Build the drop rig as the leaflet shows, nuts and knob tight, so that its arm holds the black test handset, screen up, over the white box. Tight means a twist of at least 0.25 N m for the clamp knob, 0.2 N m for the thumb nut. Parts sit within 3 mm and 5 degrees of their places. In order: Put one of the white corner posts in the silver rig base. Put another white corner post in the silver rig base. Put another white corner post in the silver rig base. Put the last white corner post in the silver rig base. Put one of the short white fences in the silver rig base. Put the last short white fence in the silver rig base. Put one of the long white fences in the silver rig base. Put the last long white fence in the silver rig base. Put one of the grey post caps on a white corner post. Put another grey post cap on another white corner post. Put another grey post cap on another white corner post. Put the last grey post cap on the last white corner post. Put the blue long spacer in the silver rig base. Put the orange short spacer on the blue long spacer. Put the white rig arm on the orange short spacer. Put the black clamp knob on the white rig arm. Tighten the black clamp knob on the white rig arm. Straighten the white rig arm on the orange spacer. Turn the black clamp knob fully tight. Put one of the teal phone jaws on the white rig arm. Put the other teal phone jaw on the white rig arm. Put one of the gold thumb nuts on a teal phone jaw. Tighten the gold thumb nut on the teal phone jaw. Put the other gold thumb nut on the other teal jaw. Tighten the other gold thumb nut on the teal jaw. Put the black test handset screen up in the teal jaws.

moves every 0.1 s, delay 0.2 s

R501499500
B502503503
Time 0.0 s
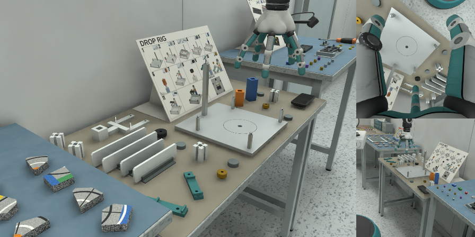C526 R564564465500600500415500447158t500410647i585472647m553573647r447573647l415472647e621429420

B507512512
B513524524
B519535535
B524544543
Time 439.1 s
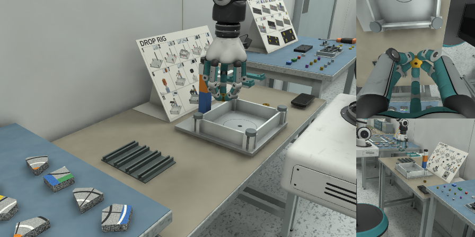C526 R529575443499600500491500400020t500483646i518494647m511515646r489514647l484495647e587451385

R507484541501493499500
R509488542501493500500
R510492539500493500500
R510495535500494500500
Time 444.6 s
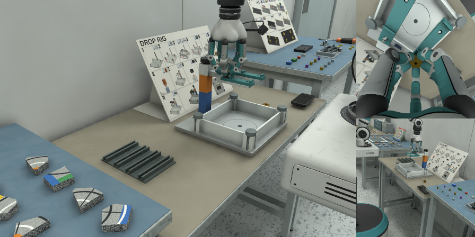C526 R536571477500600500414500448019t500482646i518494647m511514646r490514647l484495646e580455402

R500500500500547501500
R500500499500547501500
R500500499500547500500
R500500500500547500500
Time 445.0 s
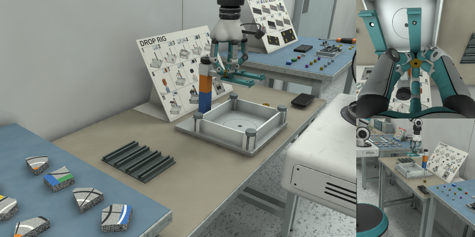C526 R536571477500600500401500516019t500482646i518494647m511514646r490514647l484494647e580455402

R500500500500547500500
R500500500500547501500
R500500500500546501500
R501500500500538500500
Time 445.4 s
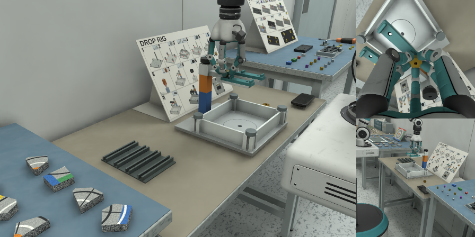C526 R536571477500600500441500581019t500482646i518494647m510515646r489514647l483494647e580455402

R501500500500527500500
R501500500500514500500
hold
hold
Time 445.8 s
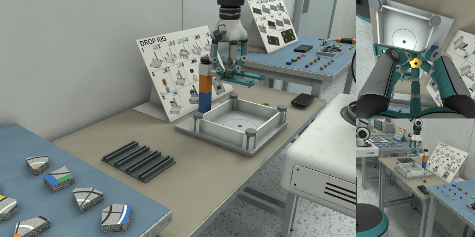C526 R536571477500600500484500599020t500482646i518494647m510515646r489514647l484494647e580455402

Rt500506497i490505495m494493496r507493496l510501495
Rt500502499i497502498m498498499r502498499l504501498
Rt500499500i501500500m500501500r500501500l499500500
hold
Rt500499500m500501500r500501500
Ri501500500m501501500r500501500l499499500
Rt500497500i503499500m502502500r498502500l497499500
Rt500493499i506498499m504505499r496506499l492497499
Rt500494500m503504500r497505500l491497500
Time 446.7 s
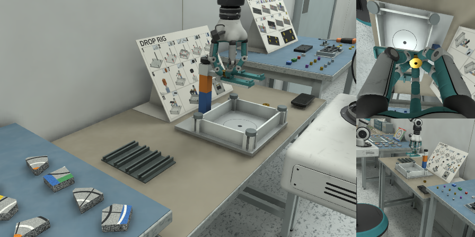C526 R536571477500600500488500599024t500480647i520493647m512516647r488516647l482494647e580455402

Rt500497500i503499500r498503500l491497500
Rr499501500l494498501
Rl499500500
R501498500501498500500l502501500
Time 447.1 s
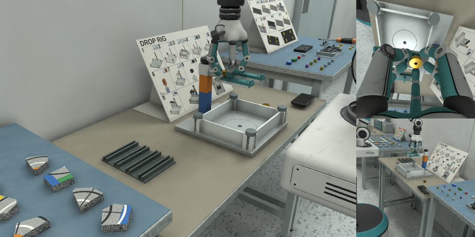C526 R536571477500600500488500599035t500474646i525492646m515520646r485520647l474491646e580455402

R501499500501489500500l503501500
R501500499500477500500
R501500499500463500500
R500499499500453500500
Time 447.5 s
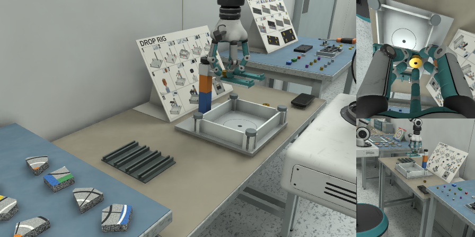C526 R536571477500600501476499597035t500475646i525492647m515520647r485520647l475492646e580455402

R500499500500449500500
R501499500500448500500
R501499500500447500500
R501499499500447500500
